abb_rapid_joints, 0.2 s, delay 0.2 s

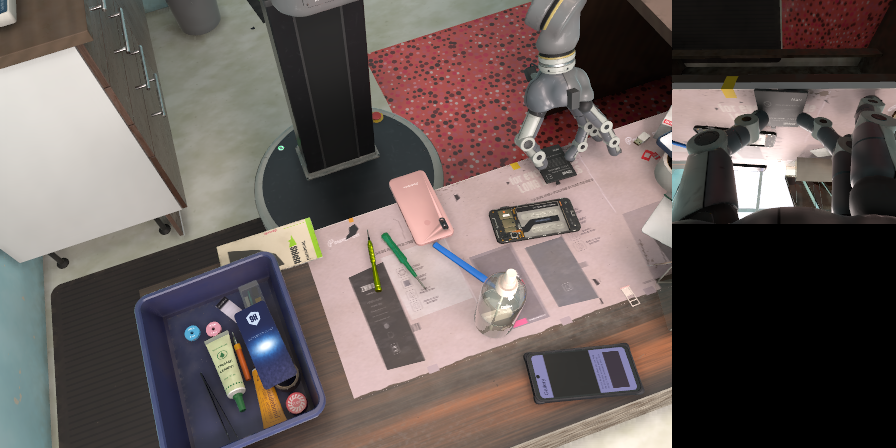R joints -82 59 -39 119 111 12 -140, 478 318 31, 44 -1 -90, 6 100 2, 36, tips 0 -33 175, 30 103 173, 0 27 178, -30 98 175. Torso joints 806. Camera 998 -198 930, -51 7 -86, 31 95 -11
MoveAbsJ [-82.2,59.1,-38.6,119.2,111.3,11.6,-139.6], vmax, fine, tool0;
g_MoveTo 36.4;
Set_thumb [0.0,-32.6,175.4];
Set_index [30.3,103.3,173.2];
Set_middle [0.0,27.1,177.9];
Set_ring [-30.3,98.2,175.0];
Set_torso [806.0];

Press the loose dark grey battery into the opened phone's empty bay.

MoveAbsJ [-68.3,49.6,-25.5,119.0,103.7,-1.1,-131.3], vmax, fine, tool0;
g_MoveTo 21.3;
Set_thumb [0.0,-24.6,173.4];
Set_index [30.3,107.4,170.0];
Set_middle [0.0,15.1,173.9];
Set_ring [-30.3,93.7,176.6];
